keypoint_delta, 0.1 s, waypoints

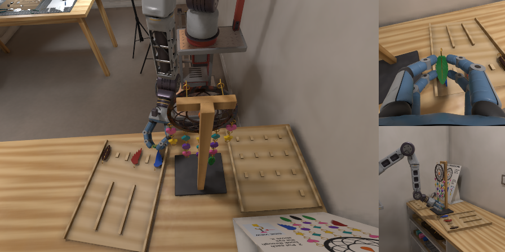R -144 642 342, -22 55 -81, -96 1 27, 15, tips 18 -16 146, 18 16 145, -18 18 146, -18 -17 146. Base. Camera 1551, -2 83 56, 100 2 0

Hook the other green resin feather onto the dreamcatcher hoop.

R521516509500473488529473477t500503499i500494498m500492497r500507498 B501500500
